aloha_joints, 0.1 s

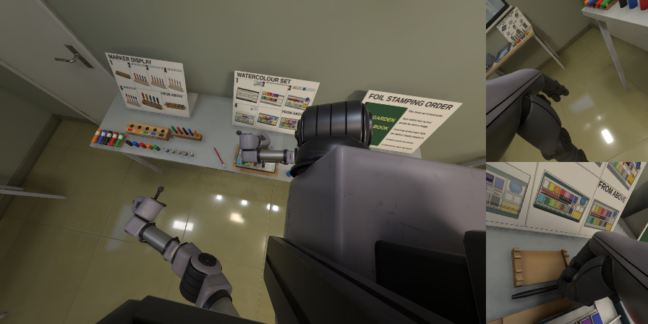R joints -28 16 100 -11 -98 136, 154 -458 25, 0 0 -100, -65 -76 0, 0, tips 13 41 124, 20 47 125, 5 44 67, -12 41 59, -27 37 54. L joints 34 -17 40 154 40 -160, 622 -23 60, 0 0 -100, -100 0 0, 96, tips 15 12 123, 26 -105 124, 5 -106 125, -16 -106 122, -40 -102 103. Torso joints 653. Base. Camera 170 -51 887, 6 -31 -95, -98 -19 0
[0.601, -0.292, 0.698, 2.681, 0.705, -2.794, 1.00, 0.015, 0.012, 0.123, 0.026, -0.105, 0.124, 0.005, -0.106, 0.125, -0.016, -0.106, 0.122, -0.040, -0.102, 0.103, -0.482, 0.283, 1.740, -0.196, -1.709, 2.367, 0.00, 0.013, 0.041, 0.124, 0.020, 0.047, 0.125, 0.005, 0.044, 0.067, -0.012, 0.041, 0.059, -0.027, 0.037, 0.054, 0.653, 0.000, 0.000, 0.000]

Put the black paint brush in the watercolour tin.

[0.601, -0.291, 0.698, 2.682, 0.705, -2.795, 1.00, 0.015, 0.012, 0.123, 0.026, -0.105, 0.124, 0.005, -0.106, 0.125, -0.016, -0.106, 0.122, -0.040, -0.102, 0.103, -0.473, 0.274, 1.711, -0.205, -1.688, 2.368, 0.00, 0.016, 0.047, 0.123, 0.020, 0.044, 0.124, 0.005, 0.044, 0.066, -0.012, 0.042, 0.059, -0.027, 0.038, 0.053, 0.653, 0.000, 0.000, 0.000]
